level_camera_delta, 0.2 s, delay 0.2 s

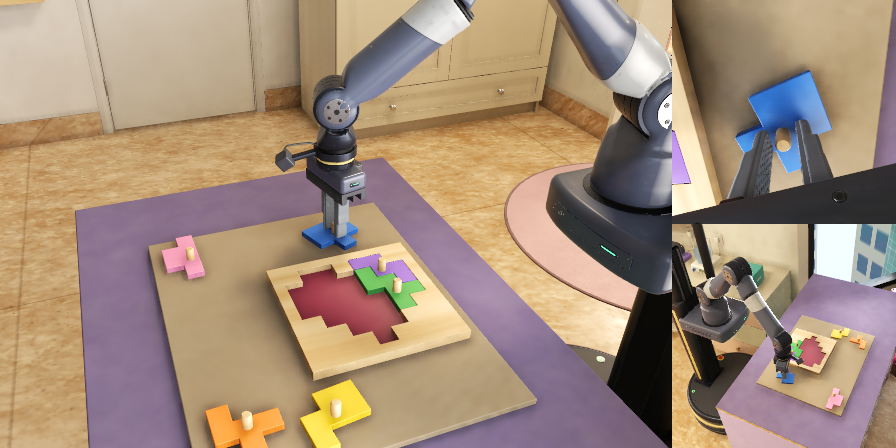R -2 587 915, -1 100 0, -55 0 84, 24. Base. Camera 621, 0 54 84, 100 0 0

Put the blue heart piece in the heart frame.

R500499500500500500476 B500500500
